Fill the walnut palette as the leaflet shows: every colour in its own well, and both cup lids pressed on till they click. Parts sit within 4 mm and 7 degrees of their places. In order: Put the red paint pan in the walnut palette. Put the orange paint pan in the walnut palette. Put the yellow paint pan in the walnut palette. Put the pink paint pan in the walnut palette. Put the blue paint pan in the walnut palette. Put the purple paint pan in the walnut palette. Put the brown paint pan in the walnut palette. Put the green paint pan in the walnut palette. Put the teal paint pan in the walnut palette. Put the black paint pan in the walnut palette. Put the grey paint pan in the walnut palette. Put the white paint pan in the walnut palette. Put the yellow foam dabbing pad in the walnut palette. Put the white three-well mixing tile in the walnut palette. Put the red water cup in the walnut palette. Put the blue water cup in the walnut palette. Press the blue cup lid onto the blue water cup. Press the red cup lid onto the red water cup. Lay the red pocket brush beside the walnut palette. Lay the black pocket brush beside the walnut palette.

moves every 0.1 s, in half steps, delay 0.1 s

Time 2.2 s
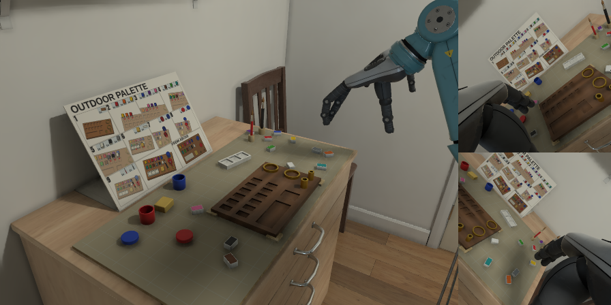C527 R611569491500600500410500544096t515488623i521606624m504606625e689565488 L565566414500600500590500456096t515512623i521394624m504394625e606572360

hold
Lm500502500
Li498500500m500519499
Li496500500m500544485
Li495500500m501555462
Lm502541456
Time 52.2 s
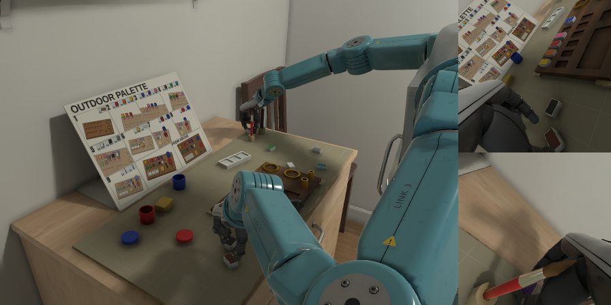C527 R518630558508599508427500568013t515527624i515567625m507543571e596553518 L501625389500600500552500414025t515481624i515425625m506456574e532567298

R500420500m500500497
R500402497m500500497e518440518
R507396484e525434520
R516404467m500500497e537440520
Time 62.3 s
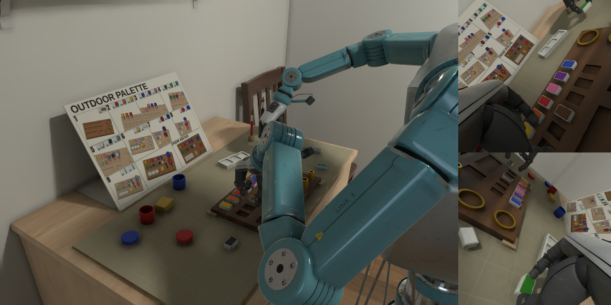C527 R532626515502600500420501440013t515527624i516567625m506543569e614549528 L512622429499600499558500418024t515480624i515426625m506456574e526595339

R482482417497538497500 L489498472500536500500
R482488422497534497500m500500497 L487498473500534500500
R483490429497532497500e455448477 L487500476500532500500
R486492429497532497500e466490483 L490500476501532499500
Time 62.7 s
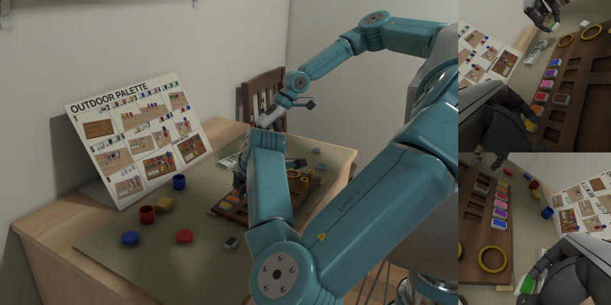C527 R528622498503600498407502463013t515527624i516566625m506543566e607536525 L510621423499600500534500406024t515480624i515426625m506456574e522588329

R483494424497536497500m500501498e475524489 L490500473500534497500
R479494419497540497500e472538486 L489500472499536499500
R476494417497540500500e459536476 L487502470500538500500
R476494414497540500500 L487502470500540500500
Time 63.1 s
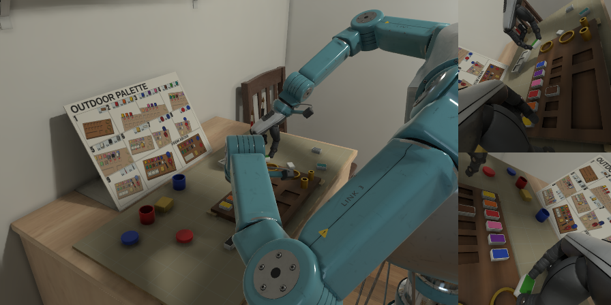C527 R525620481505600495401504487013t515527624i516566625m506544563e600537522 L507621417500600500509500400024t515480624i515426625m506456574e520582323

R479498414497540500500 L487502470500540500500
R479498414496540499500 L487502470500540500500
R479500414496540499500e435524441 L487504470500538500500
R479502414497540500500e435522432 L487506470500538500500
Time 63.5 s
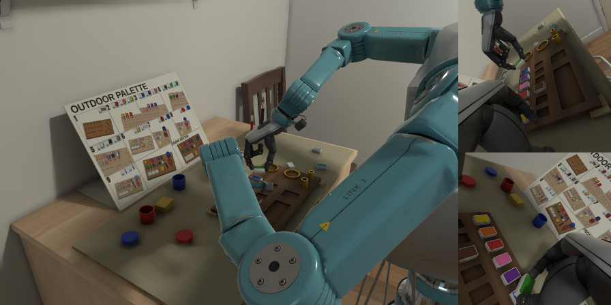C527 R520620463504600492401505516013t515527624i516566625m506544563e589544514 L505621411500600500480500402024t515480624i515426625m506456574e518577320

R480504415497540500500e439524425 L487508470500540500500
R482508414497536500500e445526419 L490510473500538500500
R482512414497532500500e449528415 L493514476500530500500
R483518426497524500500 L493516482499520499500
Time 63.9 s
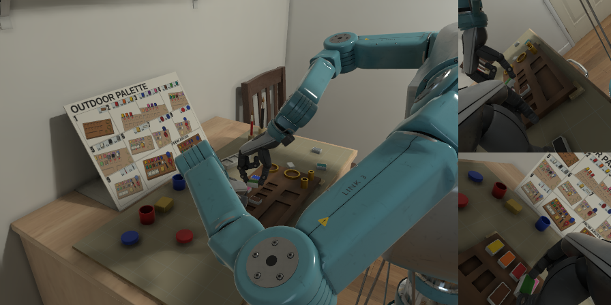C527 R515620445501599489410506543013t515527624i516566625m506544563e576549498 L502623405500600501454501411024t515480624i515426625m506456574e517575320

R489530455 L494510489
R496534482500504500500e497534477 L497502497499502501500
hold
R501506499
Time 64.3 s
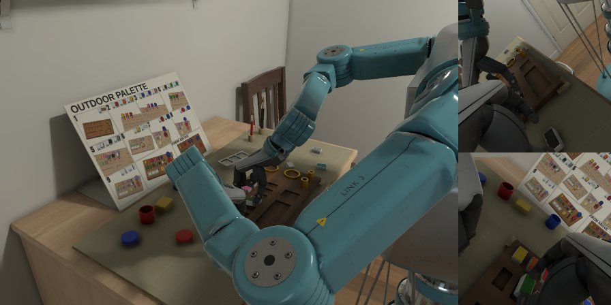C527 R513626434500599488415507553013t515527624i516566625m506544563e571556487 L501625402500600500446500416024t515480624i515426625m506456574e517576321

hold
hold
R501506501500504500500t503518495i501483495m500501500
R500512503500508500500e504522496
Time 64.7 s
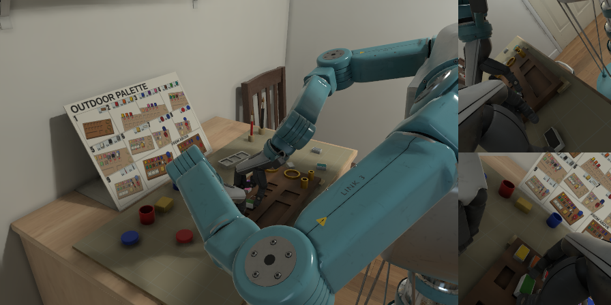C527 R513627434500599488416507553013t515527624i516566625m506544563e571557487 L501625402500600500446500416024t515480624i515426625m506456574e517575321

R499510504e507526499
R499506507503502500500e508520500
R500506500514500500500e500520480
R501510493524500501500e491522460
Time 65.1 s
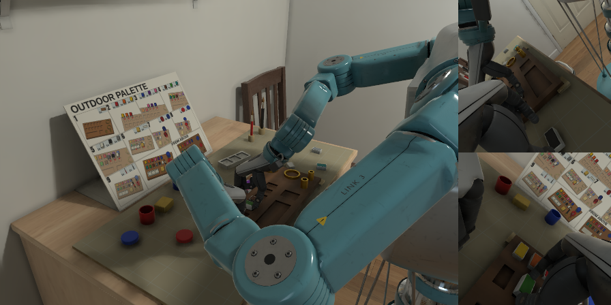C527 R513628435500599489417506556014t517527624i515566625m506545563e572561486 L501625402500600500446500416024t515480624i515426625m506456574e517575321

R500508494520500500500e493516467
hold
hold
hold
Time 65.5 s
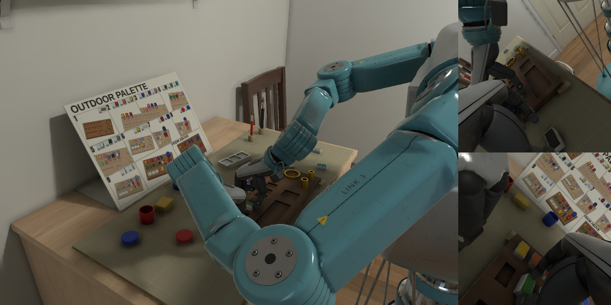C527 R513629434500600500417500556014t516527624i515566625m506545563e571564481 L501625402500600500446500416024t515480624i515426625m506456574e517575321

R500494500486500500500e513512521 L500500500
R500484503475500500500e524522538
R501486504480500500500e518518530
hold
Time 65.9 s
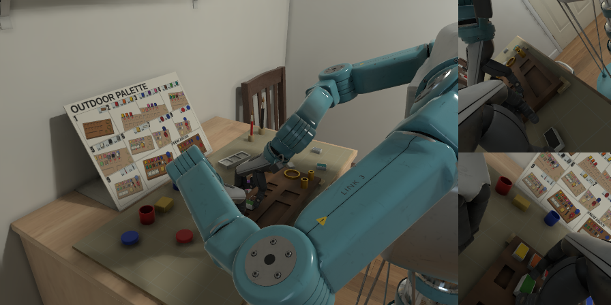C527 R513627434500599489417506556014t516527624i515566625m506545563e573566485 L501625402500600500446500416024t515480624i515426625m506456574e517575321

hold
hold
Rt500518495
R500502500500496500500
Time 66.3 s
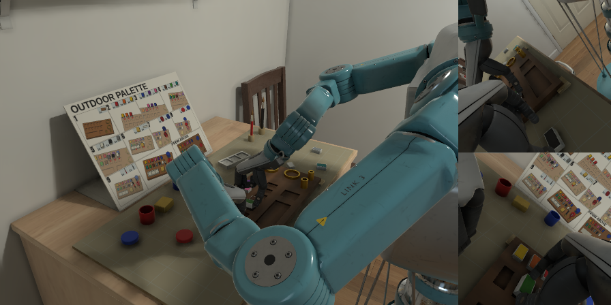C527 R513627434500599488417507556014t516527624i515566625m506545563e574567486 L501625402500600500446500416024t515480624i515426625m506456574e517575321

R500508500503490500500
R500510503503488500500
R500508506500492500500
R500506503506498500500
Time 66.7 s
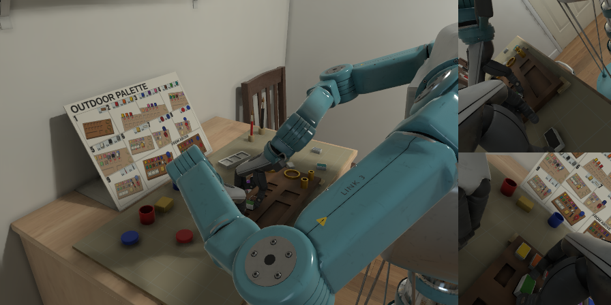C527 R513628434501599489414506551014t515527624i515566625m506545563e575567487 L501625402500600500446500416024t515480624i515426625m506456574e517575321

R500508494520500500500e493514467
R500510492523500500500e491518460
R500506494514500500500e496512476
hold
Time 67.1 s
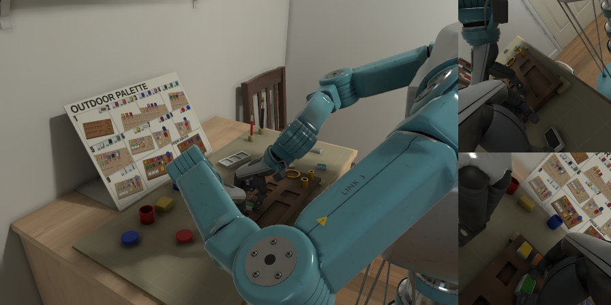C527 R513629434501600500414500551014t515527624i515566625m506545563e574569483 L501625402500600500446500416024t515480624i515426625m506456574e517575321

hold
hold
R501502501t500513496i502487496
R501500501t500505499i501495499e504510501
Rt500499500i500501500e506510500
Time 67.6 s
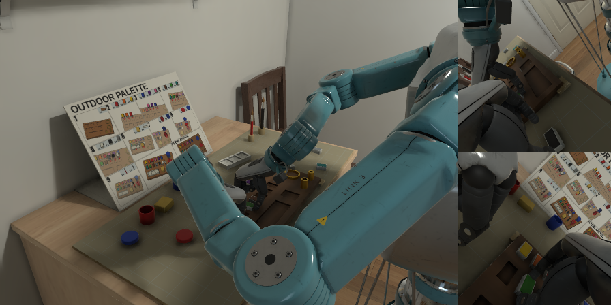C527 R513629434500600501414500550014t515527624i515566625m506545563e574570482 L501625402500600500446500416024t515480624i515426625m506456574e517575321

Rt500499500i500501500
Rt500498500i500502500
R501498501t500498500i500502500
R504480504t500495500i500505500m500499502e503502508
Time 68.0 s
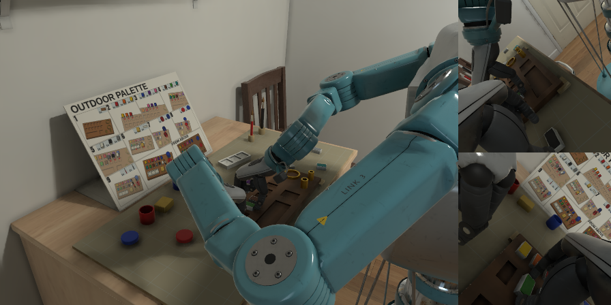C527 R513629434501600501414500551017t515525624i515569625m506545563e574571482 L501625402500600500446500416024t515480624i515426625m506456574e517575321

R510462510t500497500i500503500m500499505e504496518
R530456533500498500500t500496500i500504500m500500506
R554460557500494500500m500500506
R569470569500490500500m500500505
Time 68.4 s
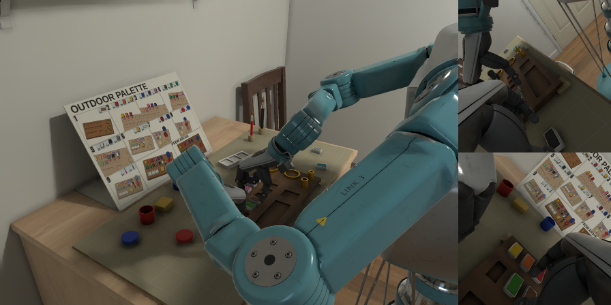C527 R516623437500600501413500550023t515521624i515573625m506544567e576570487 L501625402500600500446500416024t515480624i515426625m506456574e517575321

R572480572500488500500m500499504e558484592
R572488572499488499500m500499503e567482589
R572492572499488499500m500500502e576482585
R574496573500486497500m500500502e585480579
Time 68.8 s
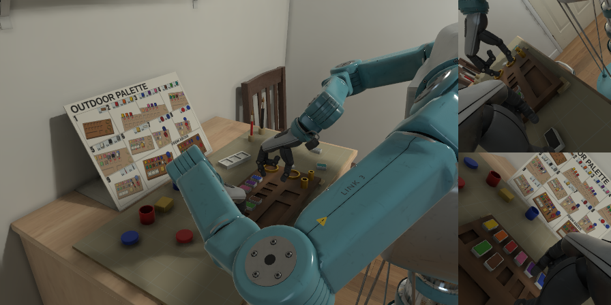C527 R531618452500600501410499543025t515520624i515575625m506543573e588567506 L501625402500600500446500416024t515480624i515426625m506456574e517575321

R574498573500486497500e595478572
R574500573499486499500e606476566
R575502572500486500500e613474559
R574506573500488500500e620472549
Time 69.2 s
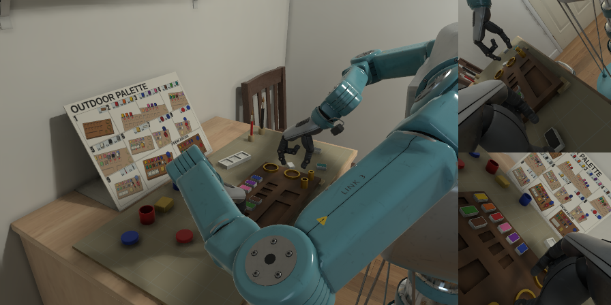C527 R547617467500600500406500533025t515520624i515575625m506543574e608563522 L501625402500600500446500416024t515480624i515426625m506456574e517575321

R572510572499488499500e627468537
R572514572499490499500e629466524
R569520569500492500500e623470510
R558528558e596478500
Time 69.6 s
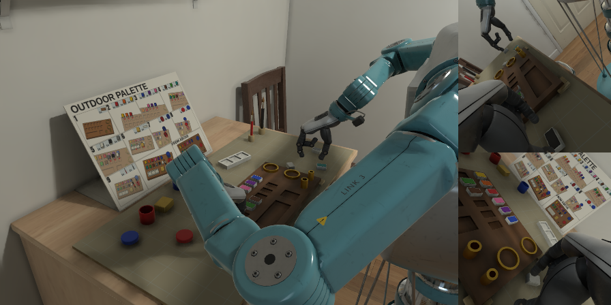C527 R562619483500600500403500525025t515520624i515575625m506543574e635556530 L501625402500600500446500416024t515480624i515426625m506456574e517575321

R542534542
R523524523
hold
hold
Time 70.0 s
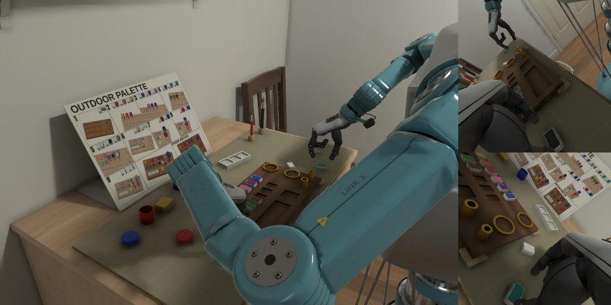C527 R572625492500600500403500523025t515520624i515575625m506543574e651553530 L501625402500600500446500416024t515480624i515426625m506456574e517575321

hold
R501522501
R501544501t500503500i500497500
R500540500t500505500i500494500
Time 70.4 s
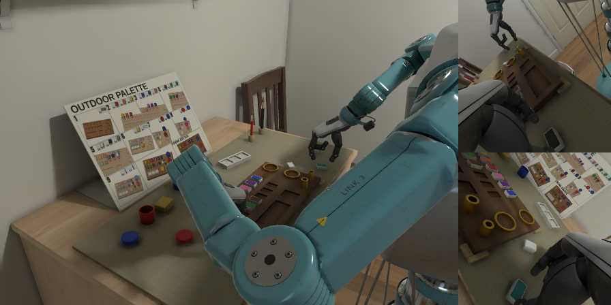C527 R572628492500600500403500523025t515520624i515575625m506543574e650554529 L501625402500600500446500416024t515480624i515426625m506456574e517575321

R500522500
R500510500t500504500i500494500
Rt500504500i500494500
R500500500i500494500
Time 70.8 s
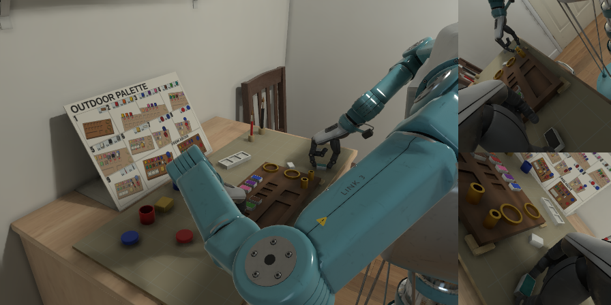C527 R572633492500600500403500523017t515525624i515569626m506543574e649556529 L501625402500600500446500416024t515480624i515426625m506456574e517575321

R500496500t500502499i501496499
R499486499t500509498i501490497m500500498
R494476494t501516496i502484495m500500497
R484466484499502499500t501519495i502483495m500500497
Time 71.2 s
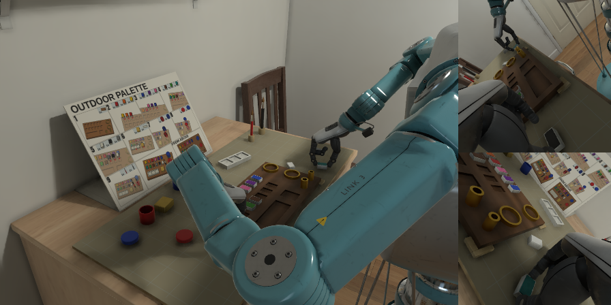C527 R572631492500600500403500523015t515525624i515566625m506543573e649556529 L501625402500600500446500416024t515480624i515426625m506456574e517575321

R473458473499504499500t502519495i503483495m500500497
R456456456499508499500m500500497
R442460442496510499500i503482495m500500497e401514497
R433466431496510499500m500500497e384518489
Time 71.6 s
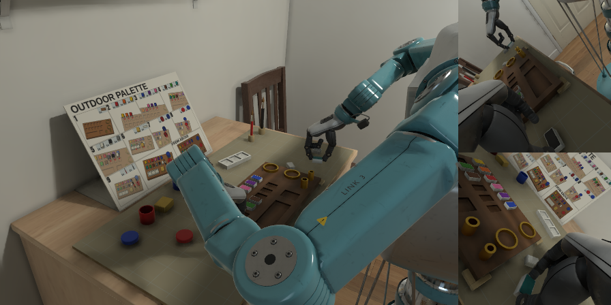C527 R565622485501600498404501527014t515526624i516566625m506544569e642556530 L501625402500600500446500416024t515480624i515426625m506456574e517575321

R431474431496510499500e380520476
R431480428496512499500i502482494m500500497e381522466
R431486428497512500500e385522456
R429490426497510500500m500500497e394520448
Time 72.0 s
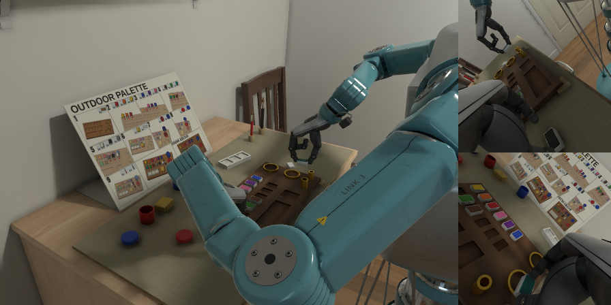C527 R550617470501600495406503535014t515526624i515565626m506544566e617560526 L501625402500600500446500416024t515480624i515426625m506456574e517575321

R428494428497510500500e402518442
R428496428496510501500e411516436
R431500428494512500500m500501499e421516432
R431504428494512500500e428514428
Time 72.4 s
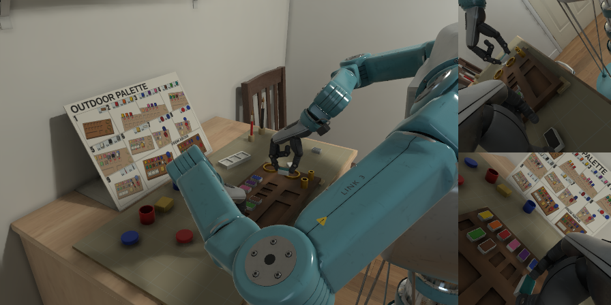C527 R535616454501600492409504542014t515526624i515565625m506544564e595564513 L501625402500600500446500416024t515480624i515426625m506456574e517575321

R431508428496510501500
R431512428496510501500
R432516429496510501500
R438524435496508501500e459510419
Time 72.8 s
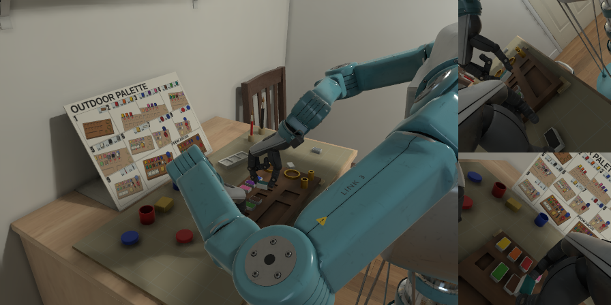C527 R520618439501599489413507549014t516526624i515565625m506545563e581568497 L501625402500600500446500416024t515480624i515426625m506456574e517575321

R445532442499506501500e466508426
R459538459e480512443
R475538475e493516462
R487524490e500510483
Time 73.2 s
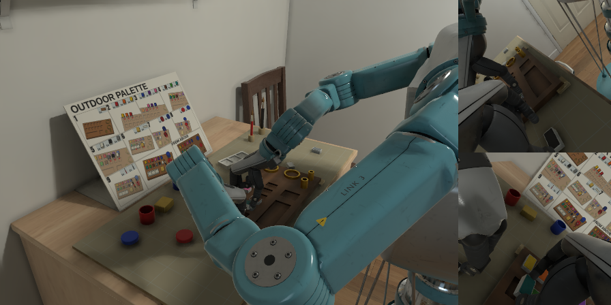C527 R509624428501599488415507553014t516526624i515565625m506545563e573570481 L501625402500600500446500416024t515480624i515426625m506456574e517576321

Re501504496
R500502503
hold
hold
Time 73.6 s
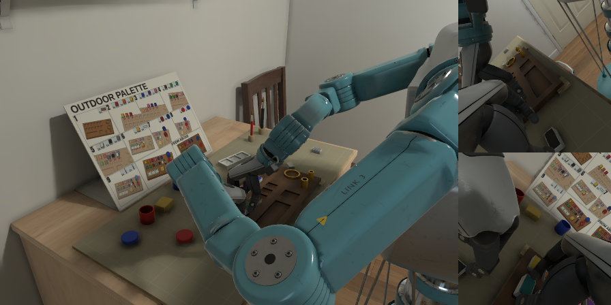C527 R508627427500599488415507552014t516526624i515565625m506545563e573571479 L501625402500600500446500416024t515480624i515426625m506456574e517575321

R500506500
R500512503
R500510506
R500506508501502501500
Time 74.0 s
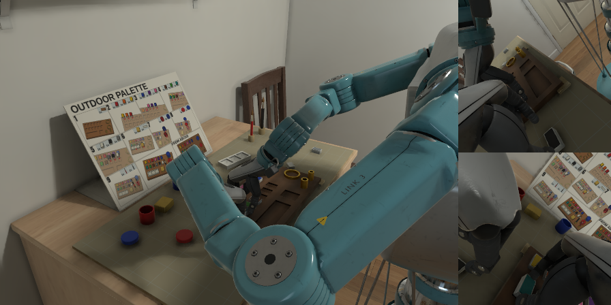C527 R508628428500599488415507552014t516526624i515565625m506545563e574572479 L501625402500600500446500416024t515480624i515426625m506456574e517575321

R500506500513502501500e497508480
R500510492524500499500e493512459
R500508492518500499500e494510466
R500504497508500500500
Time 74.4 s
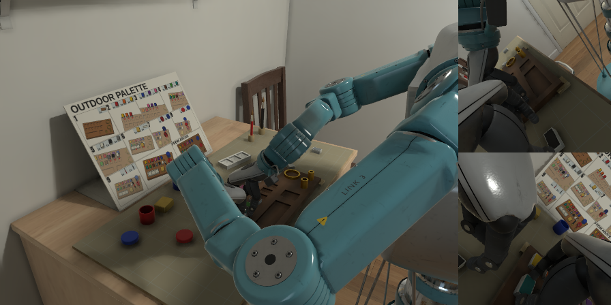C527 R508629427500600498415501553014t516526624i515565625m506545563e573573475 L501625402500600500446500416024t515480624i515426625m506456574e517575321

hold
hold
hold
R501502499t500509498i501491498 L499524501500502500500
Rt501500500i500499500 L499544501t500497500i500502500
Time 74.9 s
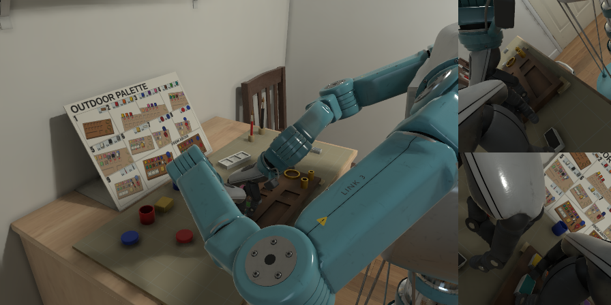C527 R508629427500600500415500553014t516526624i515565625m506545563e573573473 L501625402500600500446500416024t515480624i515426625m506456574e517575321

R501500499t500499500i500501500 L499540501t500495500i500505500
Rt500499500i500502500 L499522499
Rt500498500i500502500 L499508499t500496500i500505500
R501498501t500497500i500502500 L500502500t500497500i500505500
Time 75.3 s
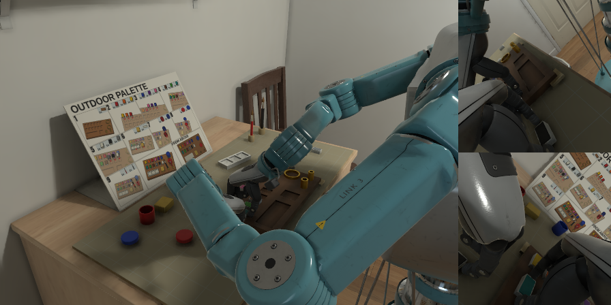C527 R508629427500600500415500553017t516524625i515567626m506545563e573574473 L501632402500600500445500416019t515476624i515429625m506456574e518578322

R506484506t500496500i500506500m500499504 Lt500497500i500505500
R511470517t499499500i500503500m500499506 L501498501t500501500i500501500
R530470544t499497500i500505500m500499507 L501488504t500494499i500506499m500500499
R548476571m500500506 L503476508500498500500t501487497i502513496m500500497
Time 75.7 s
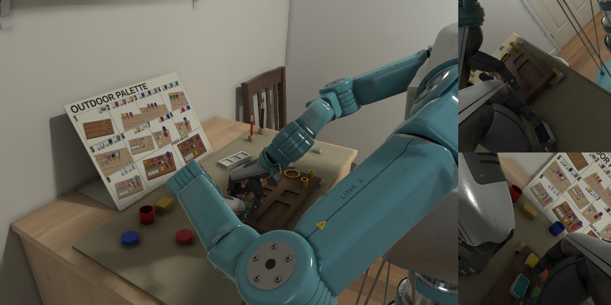C527 R510626429500600500415500553022t516521624i515572626m506544567e573573476 L501632402500600500445500416016t515475624i515432626m506456574e518578322

R558484586500502500500t500498500i500502500m500500505e541494595 L508470517500492500500t501482495i502517494
R562490590e548492593 L514470525499484499500m500500497
R562492590e559492590 L516474533499472499500t502481495i502517495m500500497
R564494592500502497500e567492586 L518478538499464499500m500500497
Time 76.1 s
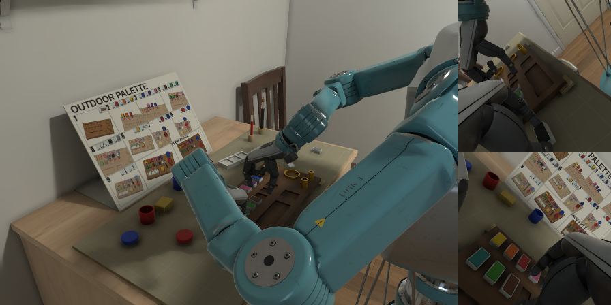C527 R521622445499600500416499554025t515519624i515575626m506543573e581572494 L503627406500600500450500413013t515473624i515434625m506456571e517577322

R564496592e574488582 L520482540497462497500m500500497
R564498592m500500501e579486576 L520486540497462497500
R562498593500502500500e586482572 L518488541499462499500m500500497
R564500592500504500500e592478566 L520492542499460499500
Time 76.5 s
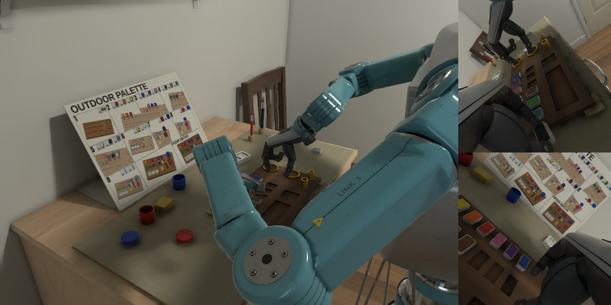C527 R535621465500600500416500554025t515519624i515575626m506543574e597569512 L506623414502600498475498403013t515473624i515434625m506456568e517578324

R562500590e598474558 L520492542500460497500m500500497
R562500590e603470549 L518492541500460497500
R564502592500502497500e608468542 L520496542499462496500
R564502592e612466532 L520496542499462496500m500499498
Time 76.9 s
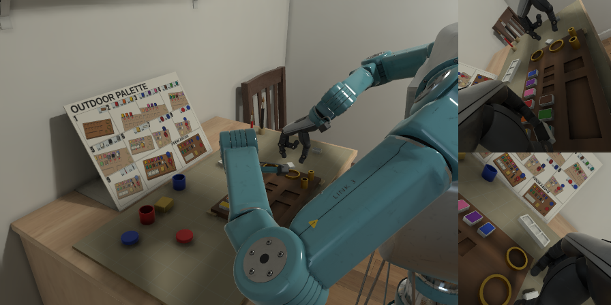C527 R548621484499600500417500556025t515519624i515575626m506543574e618564525 L511621423504600498504498400013t515473624i515434625m506456564e518583329

R561504592500502500500e610462523 L520498542499460499500
R562504590 L520498542499460499500
R562506590500502500500 L520500542500462497500
R561510589 L520500542500462497500
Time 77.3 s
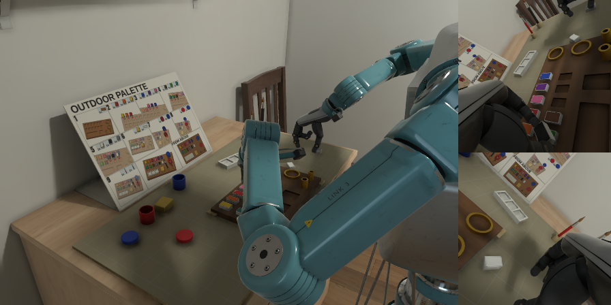C527 R562622504500600500418500557025t515519624i515575626m506543574e642556530 L515620432507600498532496405014t515473624i515434625m506455562e520589339

R552514578 L520504542500460497500
R541516558 L518504541500460497500
R523512531 L518506541500462497500
R507504513 L518508541500462497500
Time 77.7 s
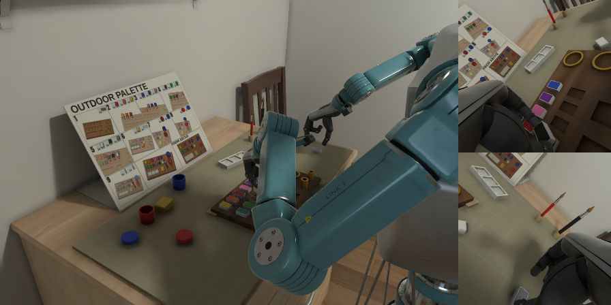C527 R573624520500600500418500557025t515519624i515575626m506543574e658550528 L519621441510600501558495419014t515473624i515434625m506455562e524595351

L518510541500462497500
L520514540501462499500
L517522534501470499500
L514526528500478500500
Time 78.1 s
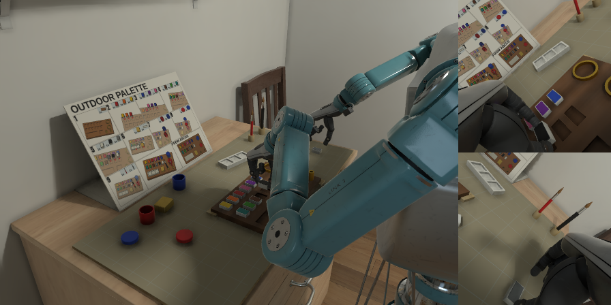C527 R574625521500600500418500557025t515519624i515575626m506543574e659550528 L523623450511599504578494438014t515473624i515434625m506455562e530600364

L507518516500488500500
L503506506t501483495
hold
L500500500
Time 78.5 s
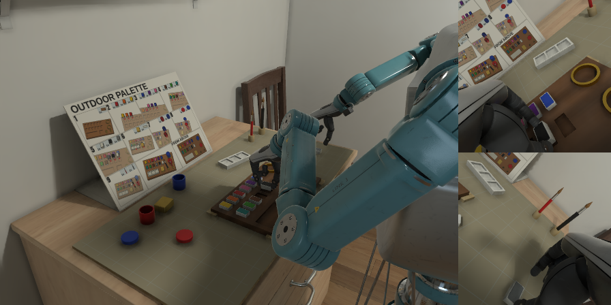C527 R574625521500600500418500557025t515519624i515575626m506543574e659550528 L525627454511599505584493447014t515473624i515434625m506455562e534602368

hold
L500504500
L499508499
L497510497500502500500
L494508497
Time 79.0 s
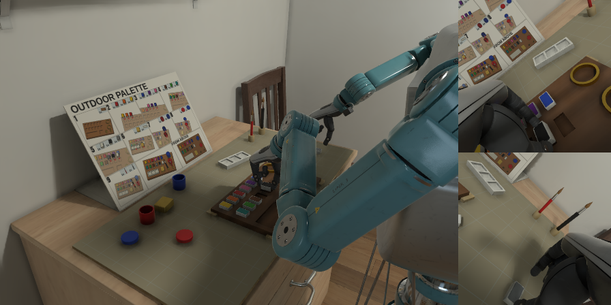C527 R574625521500600500418500557025t515519624i515575626m506543574e659550528 L525628453511599505584493446014t515473624i515434625m506455562e534602368

L497506500496500507500
L506508503490500518500
L507508504490500521500
hold
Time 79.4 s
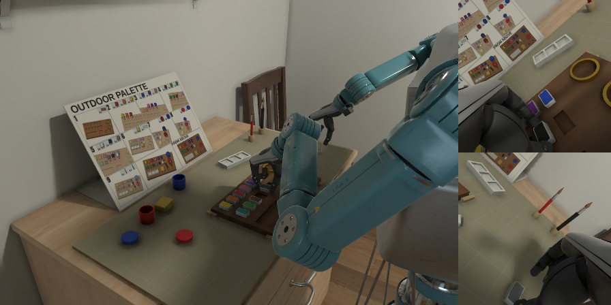C527 R574625521500600500418500557025t515519624i515575626m506543574e659550528 L525629453505600502584497446014t515473624i515434625m506455562e535602369

hold
hold
R501524499 Lt500491498i501509498
R501544499t500503500i500496500 L501500501t500499500i500501500
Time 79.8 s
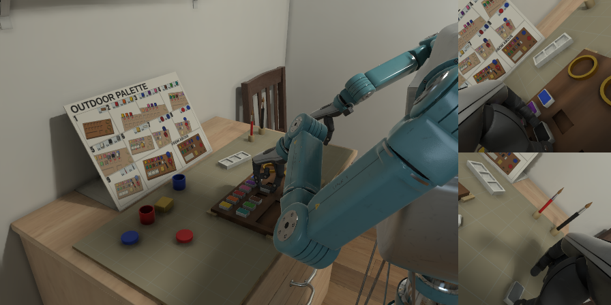C527 R574625521500600500418500557025t515519624i515575626m506543574e659550528 L525629454500600500584500446014t515473624i515434625m506455562e535602370

R500540497t500505500i500494500 Lt500501500i500499500
R500524500t500505500i500494500 Lt500501500i500498500
Rt500505500i500493500 Lt500502500i500498500
Rt500504500i501493500 L499498499t500502500i500497500
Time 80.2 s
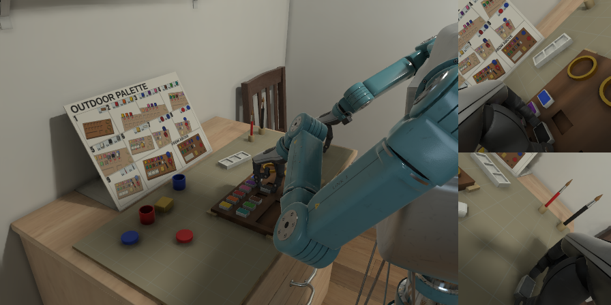C527 R574632521500600500418500557019t515523625i515570626m506543574e657553528 L525629454500600500584500446017t515475624i515432625m506455562e535602370

Rt500505500i501493500 L493482496t500504500i500496500
R499498499t500504499i501494498 L482468496t500502500i500498500m500500502
R497490494t500511497i501489496m500500497 L452466489500498500500t500505500i500494500m500501506e469480494
R493478490t501518495i502483494 L424474483m500501508
